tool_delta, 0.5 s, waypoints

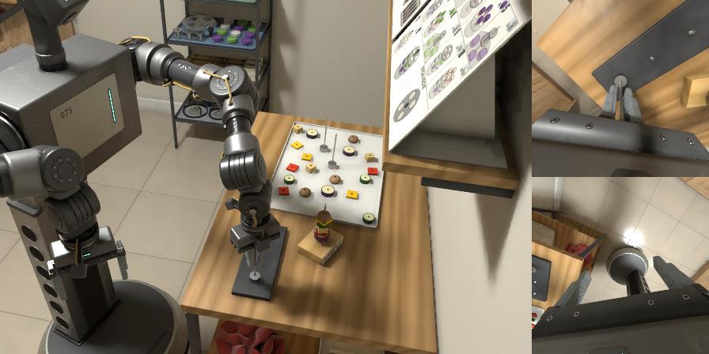R -323 830 667, 0 100 0, -89 0 -45, 110. L -1 964 852, 0 100 0, 87 0 50, 13. Base. Camera 1053, 2 63 77, 100 -3 0

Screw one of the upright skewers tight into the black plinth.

R500500500 L500500499500500422487 B500500500
